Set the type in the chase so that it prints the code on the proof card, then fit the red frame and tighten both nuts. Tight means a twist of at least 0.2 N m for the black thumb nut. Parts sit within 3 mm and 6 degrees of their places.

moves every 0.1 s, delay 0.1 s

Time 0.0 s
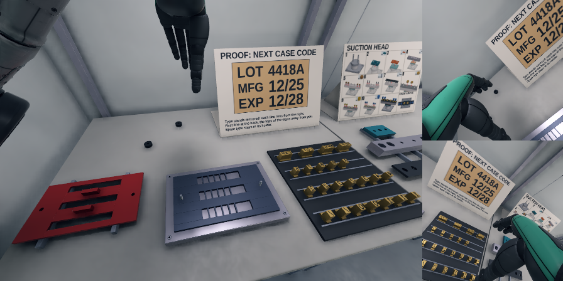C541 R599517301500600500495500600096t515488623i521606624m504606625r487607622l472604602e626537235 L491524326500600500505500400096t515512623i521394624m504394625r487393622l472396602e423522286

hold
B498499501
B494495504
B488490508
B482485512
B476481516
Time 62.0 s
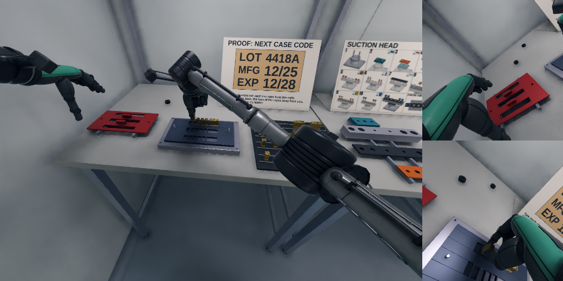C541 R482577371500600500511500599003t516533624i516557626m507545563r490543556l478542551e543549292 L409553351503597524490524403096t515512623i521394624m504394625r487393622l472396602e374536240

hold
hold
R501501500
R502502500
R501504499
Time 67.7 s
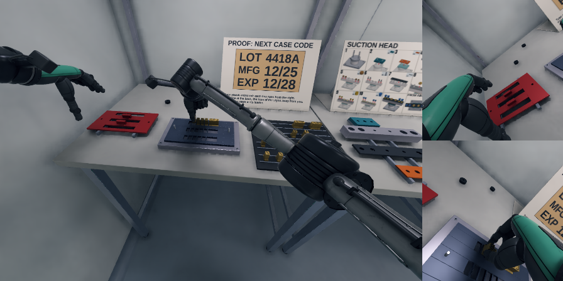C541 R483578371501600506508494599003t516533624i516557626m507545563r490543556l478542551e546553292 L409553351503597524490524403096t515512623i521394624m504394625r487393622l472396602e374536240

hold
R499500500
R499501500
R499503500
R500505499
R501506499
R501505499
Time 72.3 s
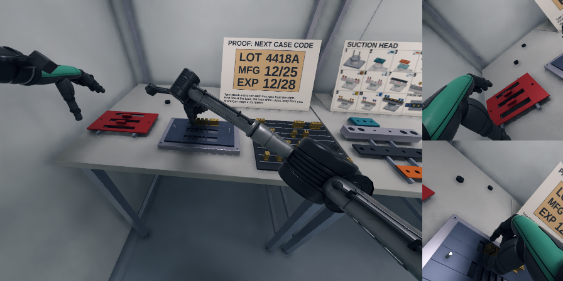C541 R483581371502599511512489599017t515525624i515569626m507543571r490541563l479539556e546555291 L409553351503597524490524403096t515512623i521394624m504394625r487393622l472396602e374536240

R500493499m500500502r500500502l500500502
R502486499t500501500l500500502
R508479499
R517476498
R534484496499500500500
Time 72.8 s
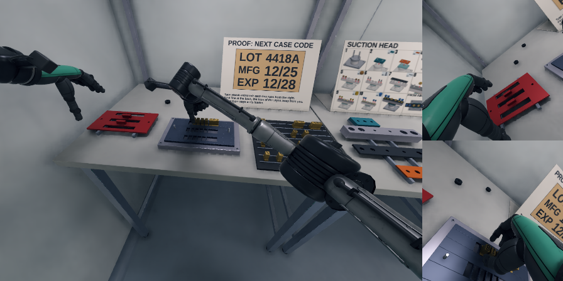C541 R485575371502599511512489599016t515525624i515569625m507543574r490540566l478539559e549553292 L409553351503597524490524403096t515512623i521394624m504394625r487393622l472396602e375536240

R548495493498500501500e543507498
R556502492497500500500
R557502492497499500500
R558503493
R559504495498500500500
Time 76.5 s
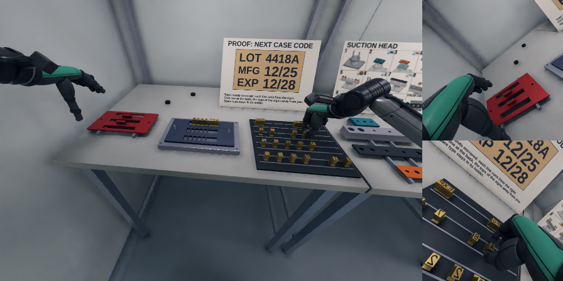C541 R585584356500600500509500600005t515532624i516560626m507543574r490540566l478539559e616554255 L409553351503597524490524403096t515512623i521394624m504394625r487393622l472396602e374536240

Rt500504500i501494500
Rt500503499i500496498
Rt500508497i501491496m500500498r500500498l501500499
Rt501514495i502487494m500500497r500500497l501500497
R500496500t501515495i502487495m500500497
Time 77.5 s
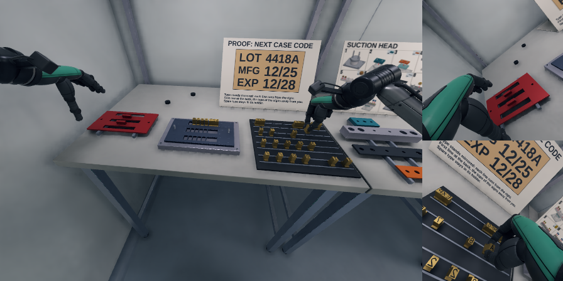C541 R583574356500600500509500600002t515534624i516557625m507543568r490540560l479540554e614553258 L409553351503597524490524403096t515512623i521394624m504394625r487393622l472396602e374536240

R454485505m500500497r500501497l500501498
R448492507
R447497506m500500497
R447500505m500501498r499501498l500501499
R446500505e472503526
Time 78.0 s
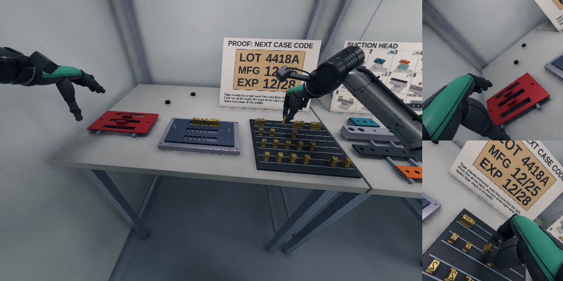C541 R558570359500600500509500600002t515534624i516557625m507544564r490541557l479541552e602556272 L409553351503597524490524403096t515512623i521394624m504394625r487393622l472396602e374536240

R444498506e469500527
R444498508
R444500509500501500500
R446502510
R447500510
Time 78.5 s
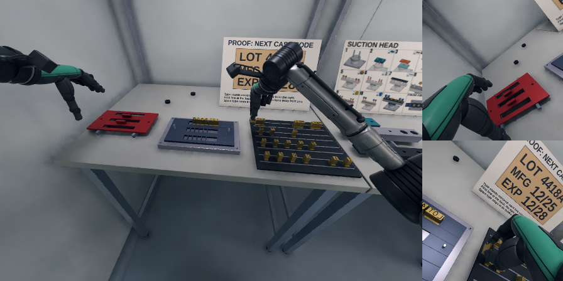C541 R530570363500600499510500599002t515534624i516557625m507544563r490542556l478542551e584556284 L409553350503597524490524403096t515512623i521394624m504394625r487393622l472396602e374536240

R447499509
R446499508
R447500507e459490513
R447499507e458487511
R448499508
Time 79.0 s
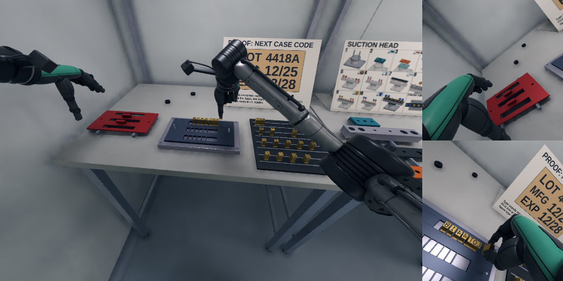C541 R502570367501600499510501599002t515534624i516557625m507544563r490542556l478542551e562551292 L409553350503597524490524403096t515512623i521394624m504394625r487393622l472396602e374536240

R449499508
R453501507
R458504506
R471509504e475488499
R485515502e492493500
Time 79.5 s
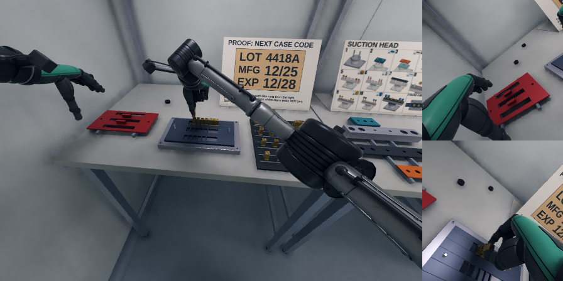C541 R480572371501600499510501599002t515534624i516557625m507544563r490542556l478542551e541545293 L409553350503597524490524403096t515512623i521394624m504394625r487393622l472396602e375536240

R496517501501501501500e503498501
R500514500e505501501
R500507500e504500501
hold
hold
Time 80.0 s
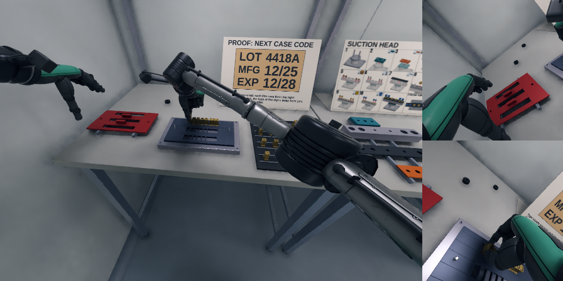C542 R479577371500600500511500599002t515534624i516557625m507544563r490542556l478542551e542544293 L409553350503597524490524403096t515512623i521394624m504394625r487393622l472396602e374536240

hold
hold
hold
R501501501
R501502502500501500500
R500505501
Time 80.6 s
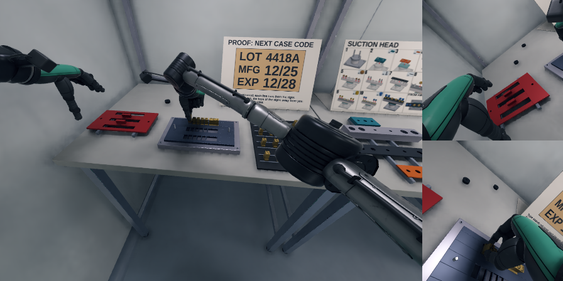C542 R479578371500600500512500599002t515534624i516557625m507544563r490542556l478542551e542544293 L409553350503597524490524403096t515512623i521394624m504394625r487393622l472396602e374536240

R500506500
R500507500
R500506501
hold
hold
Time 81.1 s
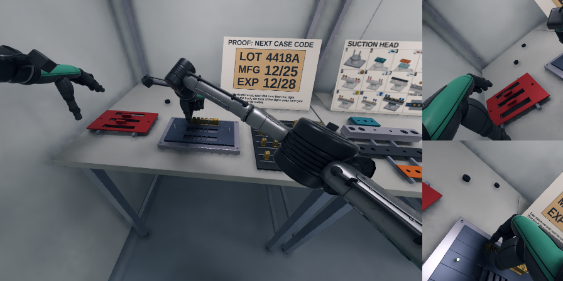C542 R479581372500600500512500599002t515534624i516557625m507544563r490542556l478542551e542545293 L409553350503597524490524403096t515512623i521394624m504394625r487393622l472396602e374536240

hold
Rt501507498i501494498r500501500
Rt499500500i500499500r500500499
Rt500499500i500501500r500499500e500496501
Rt500499500i500501500r500499500
Rt501498500i500502500
Rt500498500i499503500r500501500
R500500500t500493500i499508500m500500502r500499502l500500502
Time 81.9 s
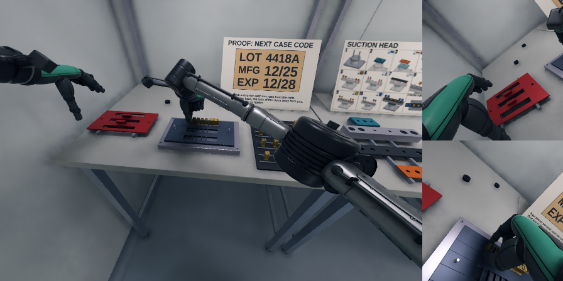C541 R479581372500600500512500599007t515530624i516560625m507544563r490541556l478542551e542544293 L409553351503597524490524403096t515512623i521394624m504394625r487393622l472396602e374536240

Rt500495500m500499507r500499506l500499503
Ri500506500r500499505l501497504
Rm499500503l501498505
Rm499500502r500500502l500500503
Rm499500502r500500502l500500503
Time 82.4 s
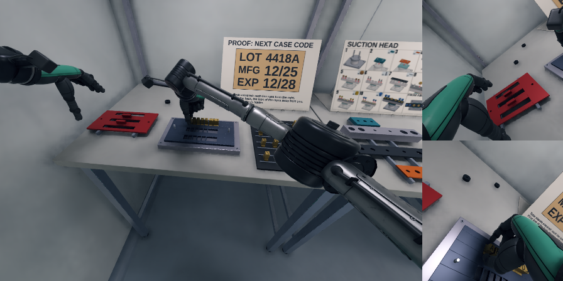C541 R479581372500600500512500599015t515525624i515568625m506544570r490540562l479539556e542544293 L409553351503597524490524403096t515512623i521394624m504394625r487393622l472396602e374536240

Rm500500502r500500502
Rm500500502r500500502e501496501
R500496500m500500502r500500502l500500501
R501489500m500500502r500500502
R504482500m500500502
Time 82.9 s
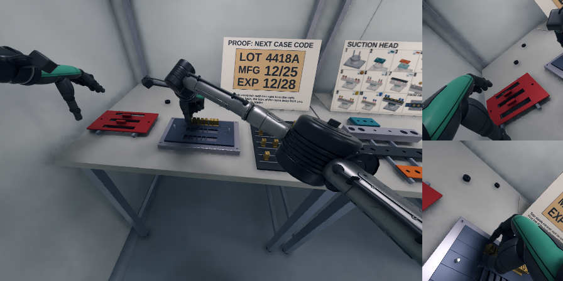C541 R479580372500600500512500599016t515525624i515569625m506543573r490540565l478539559e542543293 L409553351503597524490524403096t515512623i521394624m504394625r487393622l472396602e374536240

R510476500
R522479500
R536489499
R549498498
R555502498
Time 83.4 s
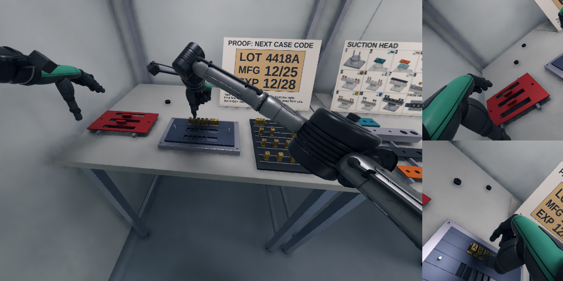C541 R490572372500600500512500599016t515525624i515569625m506543574r490540566l478539559e555543294 L409553351503597524490524403096t515512623i521394624m504394625r487393622l472396602e375536240

R556502499
R556502499
R554502499
R552502500e539503488
R551501501499499500500e536500487
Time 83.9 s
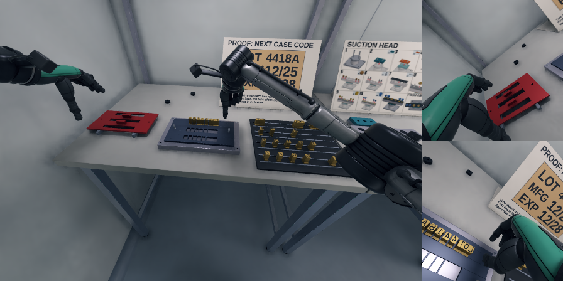C541 R518573371500600501512500599016t515525624i515569625m506543574r490540566l478539559e578547290 L409553351503597524490524403096t515512623i521394624m504394625r487393622l472396602e374536240

R552502499e536501484
R552502498
R553503499
R552502501
R552502502
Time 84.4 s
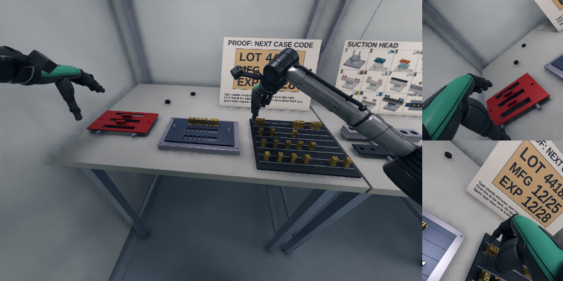C541 R544574371500600500511500599016t515525624i515569625m506543574r490540566l478539559e594548281 L409553351503597524490524403096t515512623i521394624m504394625r487393622l472396602e374536240

R552502502
R555502502e524496481
R555502500500499500500e523495481
R552501498e520495481
R544502497
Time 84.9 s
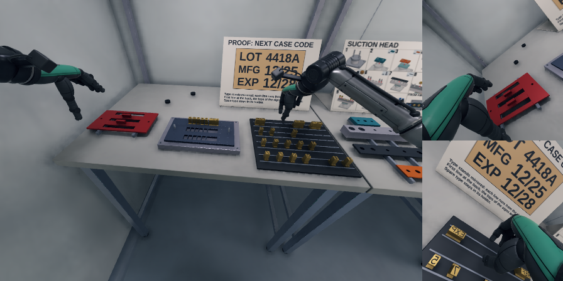C542 R572575372500600500510500599016t515525624i515569625m506543574r490540566l478539559e606546272 L409553350503597524490524403096t515512623i521394624m504394625r487393622l472396602e374536240

R536502497
R525505498
R515506500
R506505501
R503503500
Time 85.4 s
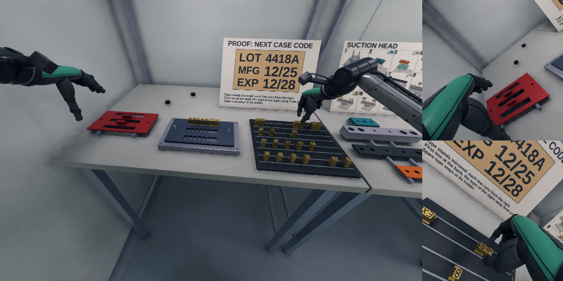C541 R586578371500600500510500599016t515525624i515569625m506543574r490540566l478539559e609547268 L409553351503597524490524403096t515512623i521394624m504394625r487393622l472396602e374536240

hold
hold
hold
R498506501
R497512502500499500500
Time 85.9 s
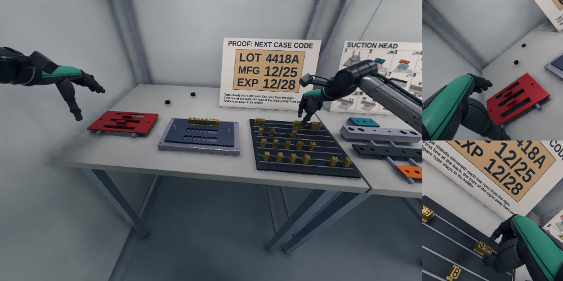C541 R586579372500600500510500599016t515525624i515569625m506543574r490540566l478539559e609547268 L409553351503597524490524403096t515512623i521394624m504394625r487393622l472396602e374536240

R497515502
R499511500
R500506499
hold
hold
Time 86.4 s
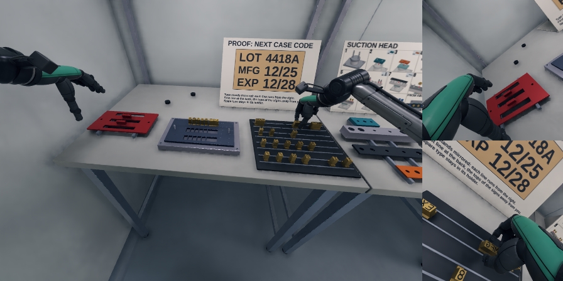C541 R585584372500600500509500600016t515525624i515569625m506543574r490540566l478539559e609549267 L409553351503597524490524403096t515512623i521394624m504394625r487393622l472396602e374536240

hold
Rt500505500i500495500
hold
Rt500505500i500495500
Rt500505500i500495500
Rt500504500i500495500
Rt500505500i500495500
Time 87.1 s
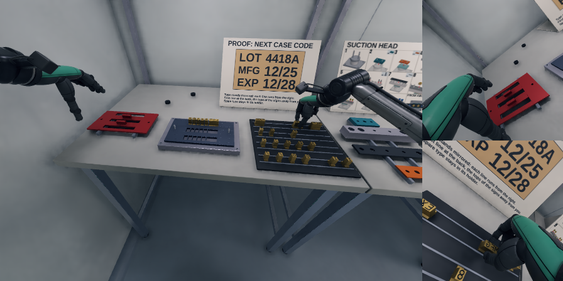C541 R585584372500600500509500600006t515532625i516562626m506543574r490540566l478539559e609549267 L409553351503597524490524403096t515512623i521394624m504394625r487393622l472396602e374536240

Rt500505500i501495500
Rt500502499i500498499
Rt500507498i501493498m500500499r500500499
Rt501512496i502488496m500500497r500500497l501500497
Rt501515495i502486495
Rm500500497r500500497
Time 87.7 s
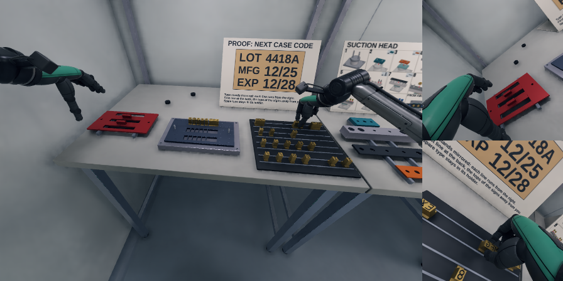C541 R585584372500600500509500600002t515534625i516558626m506543572r490540564l479539558e609549267 L409553351503597524490524403096t515512623i521394624m504394625r487393622l472396602e374536240

R500496500t501515495i502485495m500500497r500500497l501501498
R500489500m500500497l501501498
R499479501m500500497r500500497l500501498
R497470500
R486469498t502515495m500500497r500501497l500500498
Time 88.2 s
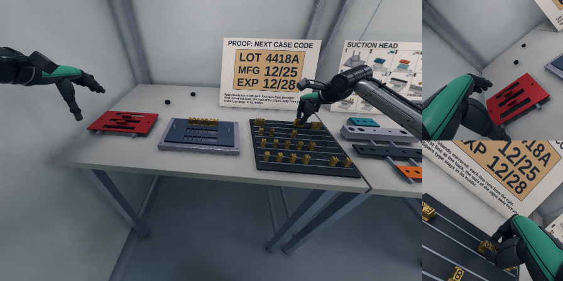C541 R585579372500600500509500600001t515535624i516558626m506544568r490540560l479540554e609547269 L409553351503597524490524403096t515512623i521394624m504394625r487393622l472396602e374536240

R469475494
R455484491m500500497r500501498l500501498e493496510
R448491491500501499500
R446497492m500501498r500501498
R446500493
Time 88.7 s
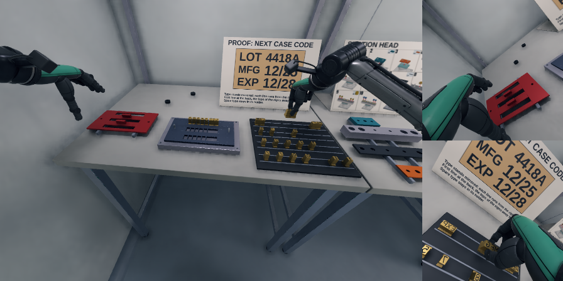C542 R566569369500600500510500599001t515535624i516558626m506544565r490541557l478541552e604545274 L409553350503597524490524403096t515512623i521394624m504394625r487393622l472396602e374536240

R447501492
R447500492m500500499r499502499l500501499
R446499492e476500517
R445499492e474499518
R446500491500501500500e472500517
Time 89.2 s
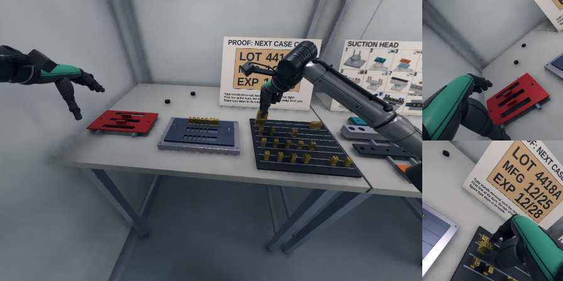C541 R539570365500600500510500599002t515535624i516558626m507545563r490543556l478542551e592547283 L409553350503597524490524403096t515512623i521394624m504394625r487393622l472396602e374536240

R448501491e470502516
R449500491e469500515
R450500490e468499514
R453501490e470500511
R459502492e472500509
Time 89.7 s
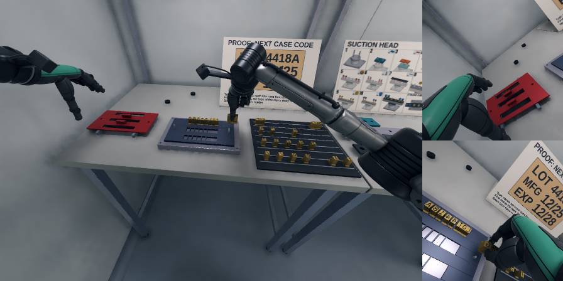C541 R512570360500600500511500599002t515535624i516558626m507545563r490543555l478542551e576547290 L409553350503597524490524403096t515512623i521394624m504394625r487393622l472396602e374536240

R470508494e479502505
R482513498
R491515499
R496513499
R499507499
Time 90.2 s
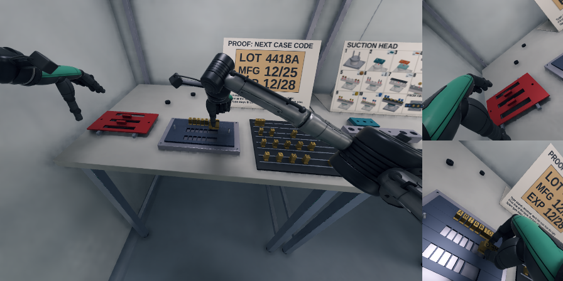C541 R501576358501600500511500599002t515535624i516558626m507545563r490543555l478542551e570549291 L409553351503597524490524403096t515512623i521394624m504394625r487393622l472396602e374536240

hold
hold
hold
R500499500
R499501501
R499503500
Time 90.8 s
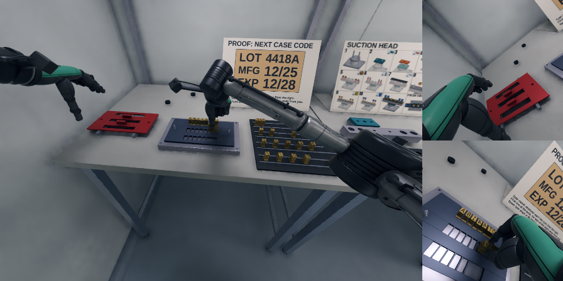C541 R501578359500600500511500599002t515535624i516558626m507545563r490543555l478542551e570550291 L409553351503597524490524403096t515512623i521394624m504394625r487393622l472396602e374536240

R499506499
R499506499
R499506500
hold
hold
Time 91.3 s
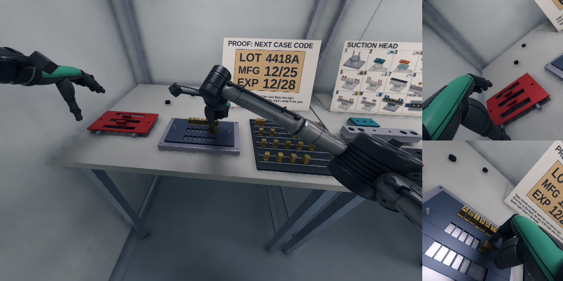C541 R500581359500600500511500599002t515535624i516558626m507545563r490543555l478542551e570551291 L409553351503597524490524403096t515512623i521394624m504394625r487393622l472396602e374536240

R500499500
hold
Rt502511497i502489496
Rt501504499i501496499
Rt500499500i500501500
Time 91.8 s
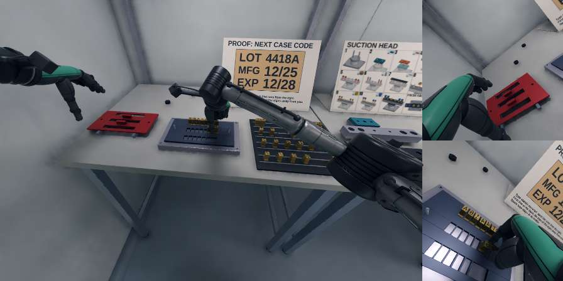C541 R500581359500600500511500599003t515534625i516558626m507545563r490543555l478542551e570551291 L409553351503597524490524403096t515512623i521394624m504394625r487393622l472396602e374536240

Rt500499500i500501500
Rt500498500i499502500
Rt500498500i499502500
Rt500495500i499506500m500500502r500499501l500499501
Rt500493500i499508500m500499505r500499502l501498505
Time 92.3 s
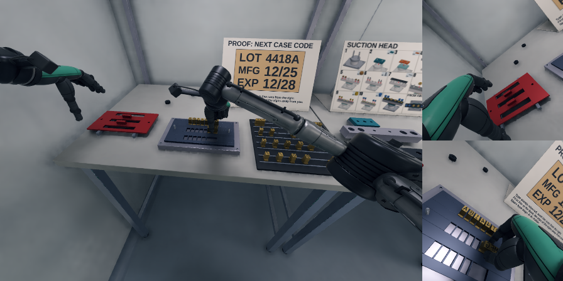C541 R500581359500600500511500599008t515530625i515562626m507545563r490543556l478542551e570551291 L409553351503597524490524403096t515512623i521394624m504394625r487393622l472396602e374536240

Rt500495500m500499504r500498506l500499503
Rm500499507r500499504l501498505
Rr500498506l500500503
Rm500500505r500499505
Rr500499504l500500502
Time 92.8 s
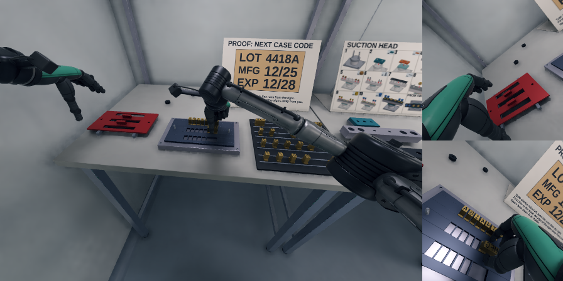C541 R500581359500600500511500599016t515525625i514569626m507543572r490540564l478540557e569551291 L409553351503597524490524403096t515512623i521394624m504394625r487393622l472396602e374536240

Rm500500502
Rr500500501
Rl501500501
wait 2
R500498500l500499501
R500493500
R502486500
R508481497
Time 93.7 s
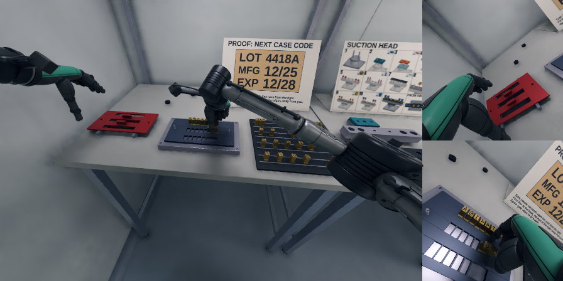C541 R500579359500600500511500599016t515525625i514569626m507543574r490540566l478539560e569550291 L409553351503597524490524403096t515512623i521394624m504394625r487393622l472396602e374536240

R516479493
R531485488
R544494483e543501485
R552501480e550503479
R553503479e549503474
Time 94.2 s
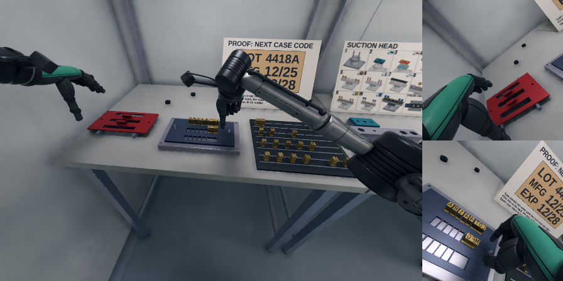C541 R514572353500600501511499599016t515525625i514569626m507543574r490540566l478539560e586549286 L409553351503597524490524403096t515512623i521394624m504394625r487393622l472396602e375536240

R551503480e546502472
R549503482e543499469
R549504482
R550503482
R551505481
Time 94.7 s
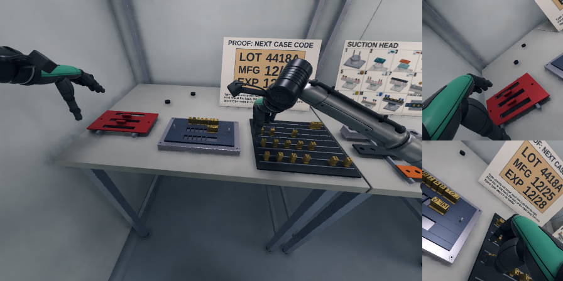C541 R540574344500600500511500599016t515525625i514569626m507543574r490540566l478539560e607549269 L409553351503597524490524403096t515512623i521394624m504394625r487393622l472396602e374536240

R551504482
R550502482500499500500
R549501481
R550500480
R550500481
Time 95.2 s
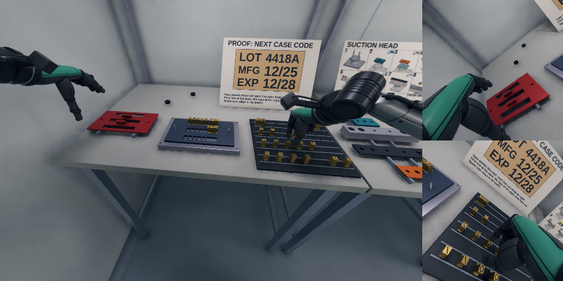C541 R566576334500600501510499599016t515525625i514569626m507543574r490540566l478539560e623540245 L409553351503597524490524403096t515512623i521394624m504394625r487393622l472396602e374536240

R548500483
R544501484
R536502486
R529504489
R519506493
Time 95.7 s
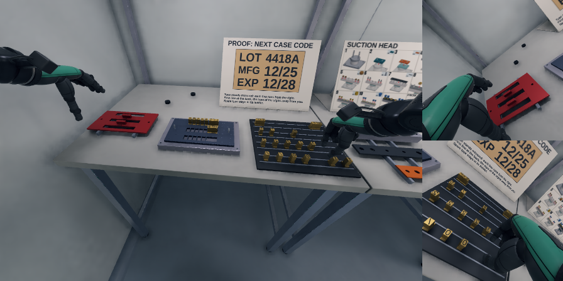C541 R588576326500600500510499599016t515525625i514569626m507543574r490540566l478539560e627527226 L409553351503597524490524403096t515512623i521394624m504394625r487393622l472396602e374536240

R511507495
R504505497
hold
hold
hold
R502505500
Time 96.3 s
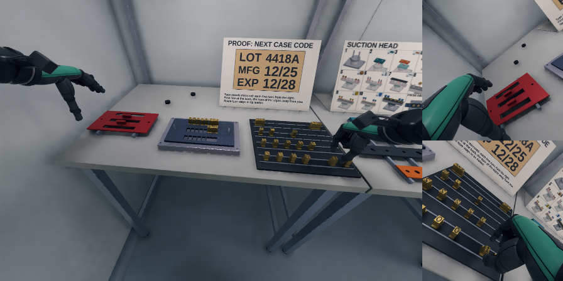C541 R592579324500600500510500599016t515525625i514569626m507543574r490540566l478539560e627525223 L409553351503597524490524403096t515512623i521394624m504394625r487393622l472396602e374536240

R504511500500499500500
R504513500
R502511500
R500506500
hold
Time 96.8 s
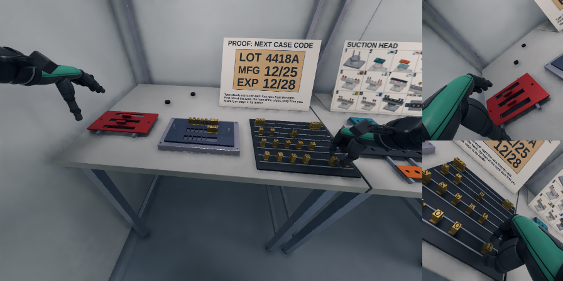C541 R593584325500600500509500600016t515525625i514569626m507543574r490540566l478539560e627525223 L409553351503597524490524403096t515512623i521394624m504394625r487393622l472396602e374536240

hold
Rt501504500i501494500
Rt500506500i501492500
Rt500506499i501492499
Rt500505499i501492499
Rt500505500i501493500
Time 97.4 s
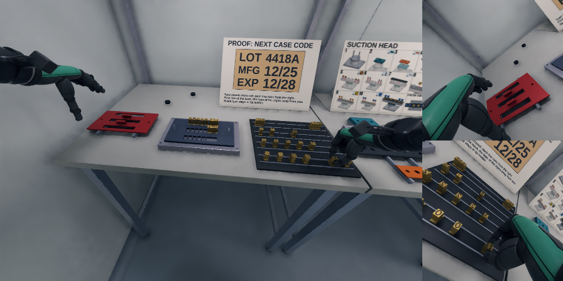C541 R593584325500600500509500600005t515532624i516560626m507543574r490540566l478539560e627525223 L409553351503597524490524403096t515512623i521394624m504394625r487393622l472396602e374536240

Rt500503500
Rt500501499i500497498
Rt501507497i501492496m500500498r500500498l501500498
Rt501513495i502488494m500500497r500500497
Rm500500497l501501497
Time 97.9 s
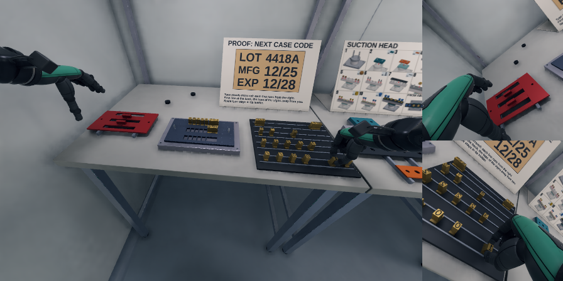C541 R593584325500600500509500600002t515533624i516557625m507543572r490540564l479539558e627525223 L409553351503597524490524403096t515512623i521394624m504394625r487393622l472396602e374536240

R500498500t501513496i502488496m500500497r500500497
R500493500m500500497r500500497l501500497e500504500
R499487500m500500497r500500497l500500498
R498478500m500500497r500500497l500500498
R495471500m500500497r500501497l500500498
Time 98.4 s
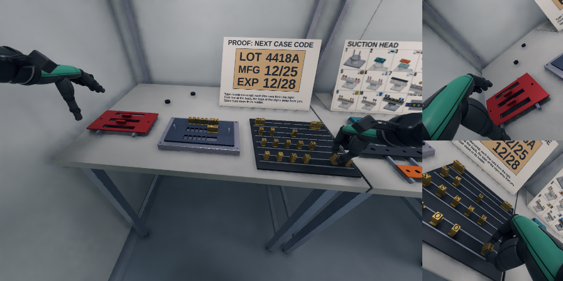C542 R593579324500600500509500600002t515533623i516557625m507543568r490540560l479540555e627525223 L409553350503597524490524403096t515512623i521394624m504394625r487393622l472396602e374536240

R481472505
R465480511t502512496m500500497r500501498l500501498
R455490517
R451496519
R448500518m500501498r500501499l500501499
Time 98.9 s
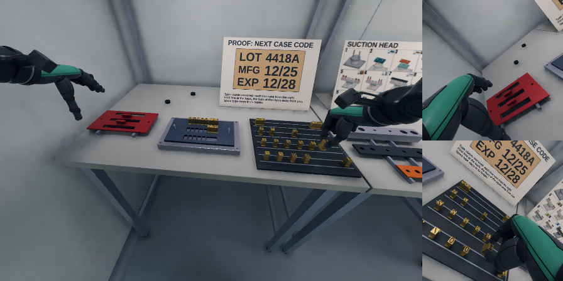C541 R576570330500600500509500600002t515533623i516557625m507544564r490541557l478541552e625535239 L409553350503597524490524403096t515512623i521394624m504394625r487393622l472396602e374536240

R447501516500501500500
R448501516e475523551
R450500517r499501499e471517548
R450500518e467514546
R449501519e463513544
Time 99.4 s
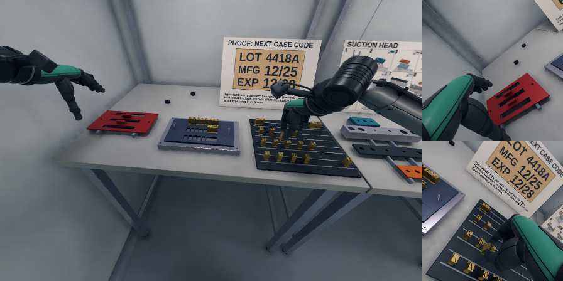C541 R547571340500600500510500599003t515533623i516557625m507545563r490542556l478542551e612547264 L409553351503597524490524403096t515512623i521394624m504394625r487393622l472396602e374536240

R450499520e461509541
R451497521e460504537
R451497520
R449498518
R449498516500501500500
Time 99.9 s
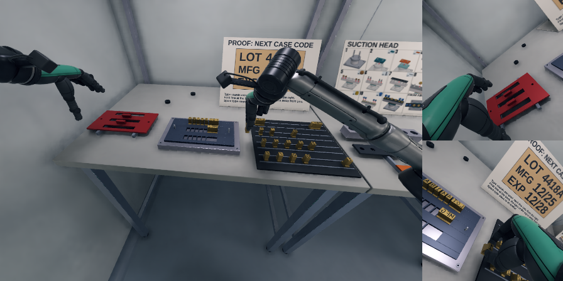C541 R524570349500600499510501599003t515533623i516557625m507545563r490542556l478542551e591549283 L409553351503597524490524403096t515512623i521394624m504394625r487393622l472396602e374536240

R449497516
R450498517
R452500517e456492516
R457503515e462492511
R466505512
